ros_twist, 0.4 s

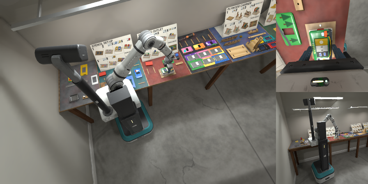R 135 -540 48, 0 0 -100, -99 14 0, 71. Base. Camera -535 -37 1226, 43 -10 -90, -40 -91 -9

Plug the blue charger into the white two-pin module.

twist: {linear: {x: 0.001, y: -0.001, z: 0.011}, angular: {x: 0.00, y: 0.00, z: 0.02}}
gripper: {position: 0.084}
cmd_vel: {linear: {x: 0.000, y: 0.000}, angular: {z: 0.000}}
